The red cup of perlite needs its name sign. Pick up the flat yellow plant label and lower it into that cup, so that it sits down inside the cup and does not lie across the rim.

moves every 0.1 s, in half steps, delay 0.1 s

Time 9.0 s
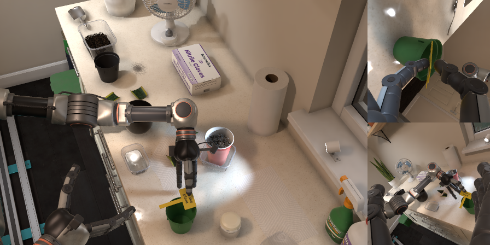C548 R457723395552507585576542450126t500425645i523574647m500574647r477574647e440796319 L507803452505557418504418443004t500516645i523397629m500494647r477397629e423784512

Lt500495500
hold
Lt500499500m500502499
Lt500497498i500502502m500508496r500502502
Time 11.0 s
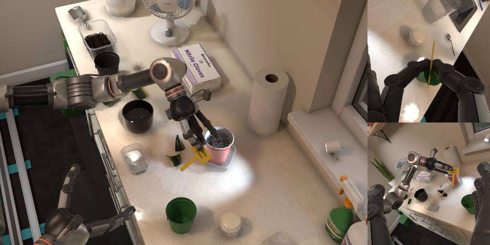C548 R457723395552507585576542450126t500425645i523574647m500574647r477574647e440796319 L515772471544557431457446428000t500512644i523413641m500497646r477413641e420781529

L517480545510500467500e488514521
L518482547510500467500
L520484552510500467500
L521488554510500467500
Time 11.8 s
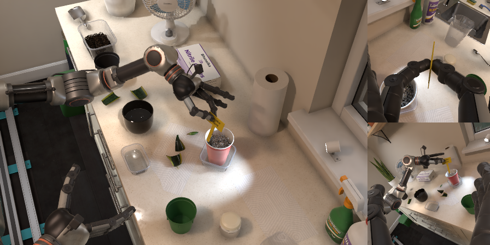C548 R457723395552507585576542450126t500425645i523574647m500574647r477574647e440796319 L524765494569539439439486422000t500512644i523413641m500497646r477413641e415786540

L517510545508500474500
L515518537506500479500
L511526526503498484500
L507526515503498490500
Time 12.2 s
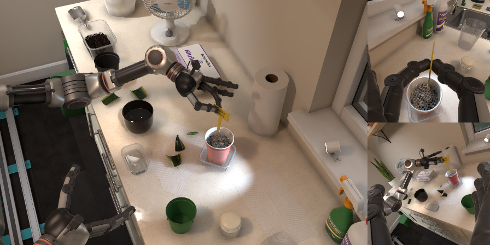C548 R457723395552507585576542450126t500425645i523574647m500574647r477574647e440796319 L528768503575529440438501422000t500512644i523413641m500497646r477413641e412791542

L504518507501500496500
hold
hold
hold
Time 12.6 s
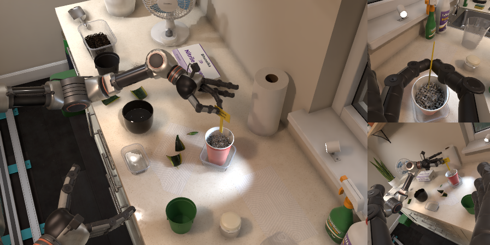C548 R457723395552507585576542450126t500425645i523574647m500574647r477574647e440796319 L529771505576526441438504422000t500512644i523413641m500497646r477413641e411794541

L499520498
L499542496501500502500
L499556496e490534489
L499564498
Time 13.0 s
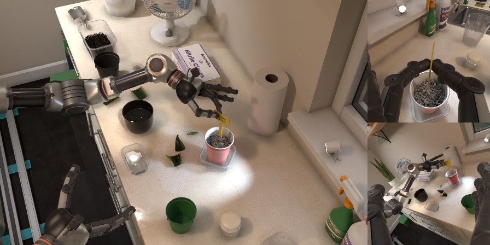C548 R457723395552507585576542450126t500425645i523574647m500574647r477574647e440796319 L529777504576527441438504422000t500512644i523413641m500497646r477413641e410796541

L501564497
L499558498
L500550500
L500542500
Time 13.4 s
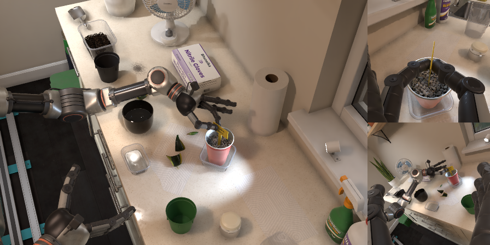C548 R457723395552507585576542450126t500425645i523574647m500574647r477574647e440796319 L529790504576527441438504422000t500512644i523413641m500497646r477413641e407804538

L500532500
L500524500
L501524497501500502500
hold
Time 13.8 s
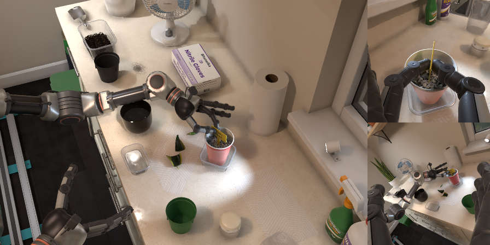C548 R455723395552507585576542451126t500425645i523574647m500574647r477574647e440797319 L528794505576527441438505422000t500512644i523413641m500497646r477413641e406807538

hold
L508508499
hold
hold
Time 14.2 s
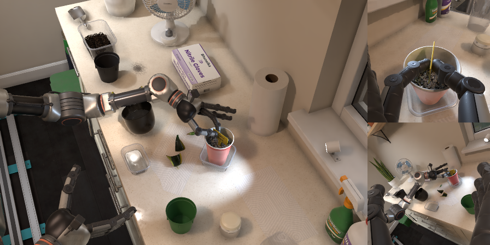C548 R457723395552507585576542450126t500425645i523574647m500574647r477574647e440796319 L529797504576528441438504422000t500512644i523413641m500497646r477413641e406807537

hold
hold
hold
hold
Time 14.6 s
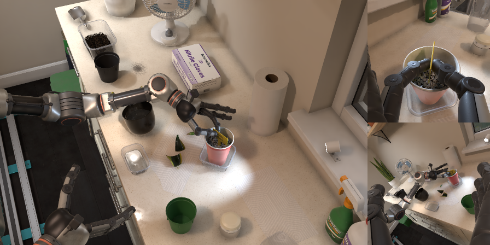C548 R457723395552507585576542450126t500425645i523574647m500574647r477574647e440796319 L529797504576528441438504422000t500512644i523413641m500497646r477413641e406807537

Lt500495498m500508496
Lt500499500m500501500
Lt500501500m500499500
Lt500502500m500499500
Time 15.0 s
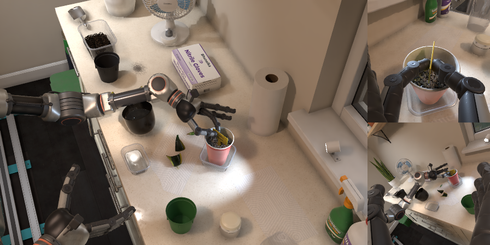C548 R457723395552507585576542450126t500425645i523574647m500574647r477574647e440796319 L529797504576528441438504422000t500512644i523413641m500496647r477413641e406807537

Lt500502499m500499499
Lt500503500m500498500
Lt500508500i500494496m500488500r500494496
Lt500509500i500492494m500487500r500492494
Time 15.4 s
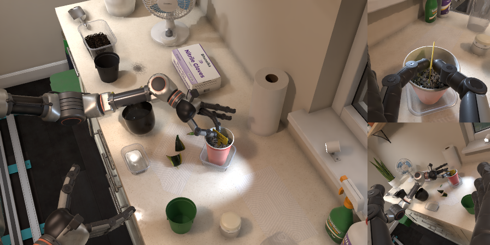C548 R457723395552507585576542450126t500425645i523574647m500574647r477574647e440796319 L529797504576528441438504422003t500515644i523413641m500494646r477413641e406807537

Lt500506500
Lt500502500i500493494r500493494
Li500491493r500491493
Li500492494r500492494
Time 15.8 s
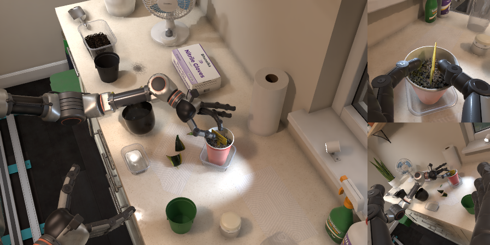C548 R457723395552507585576542450126t500425645i523574647m500574647r477574647e440796319 L529797504576528441438504422022t500522644i523404635m500482646r477404635e406807537

hold
hold
hold
L497484503t500503500i500499499m500495500r500499499
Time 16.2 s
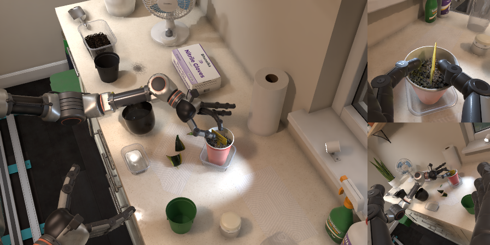C548 R457723395552507585576542450126t500425645i523574647m500574647r477574647e440796319 L529797504576528441438504422022t500521644i523398630m500482646r477398630e406807537

L492466507501500504500t500509500m500490500
L480448515505500509500t500514500m500485500
L469438525509498514500t500517500m500483500e499464540
L457438534513498519500t500519500m500482500
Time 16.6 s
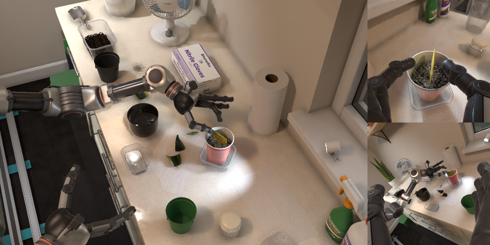C548 R457723395552507585576542450126t500425645i523574647m500574647r477574647e440796319 L526788506575533442438503422043t500531645i523399630m500470646r477399630e406804541

L448444541514500523500t500520500m500481500
L452456539514500523500t500516500m500485500
L460470532512500521500t500510500m500491500
L470480523508500516500
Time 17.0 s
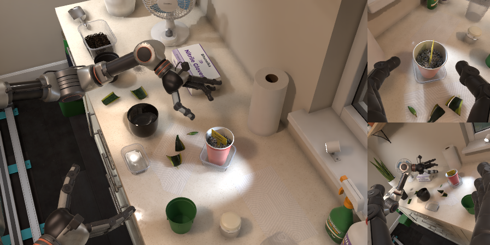C548 R457723395552507585576542450126t500425645i523574647m500574647r477574647e440797319 L515778515569549448439501421083t500551645i523399630m500450647r477399630e404794552

L480488515506500511500m500499500
L490494508
hold
hold
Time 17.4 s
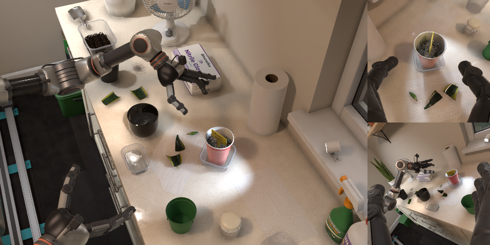C548 R457723395552507585576542450126t500425645i523574647m500574647r477574647e440796319 L511776518566556450439500421088t500553645i523399630m500448647r477399630e404789556

hold
hold
hold
hold
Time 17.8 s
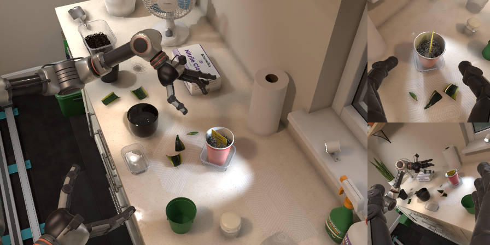C548 R457723395552507585576542450126t500425645i523574647m500574647r477574647e440796319 L511776518566556449439500421088t500554645i523399630m500448647r477399630e404789556

hold
hold
hold
hold
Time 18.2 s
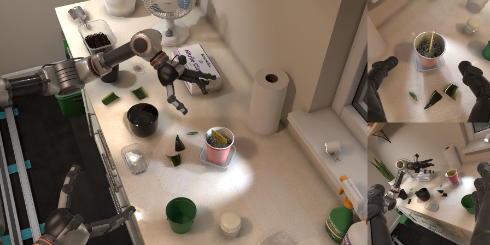C548 R457723395552507585576542450126t500425645i523574647m500574647r477574647e440796319 L511776518566556449439500421088t500554645i523399630m500448647r477399630e404789556

hold
hold
hold
hold
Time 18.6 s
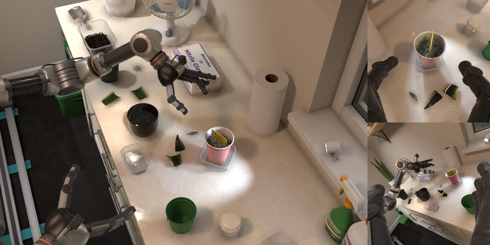C548 R457723395552507585576542450126t500425645i523574647m500574647r477574647e440796319 L511776518566556449439500421088t500554645i523399630m500448647r477399630e404789556

hold
hold
hold
hold
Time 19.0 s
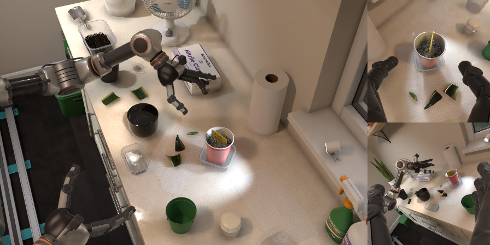C548 R457723395552507585576542450126t500425645i523574647m500574647r477574647e440796319 L511776518566556449439500421088t500554645i523399630m500448647r477399630e404789556

hold
hold
hold
hold
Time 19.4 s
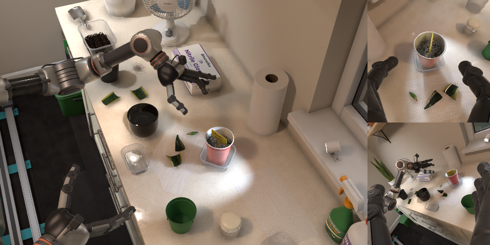C548 R457723395552507585576542450126t500425645i523574647m500574647r477574647e440796319 L511776518566556449439500421088t500554645i523399630m500448647r477399630e404789556

hold
hold
hold
hold
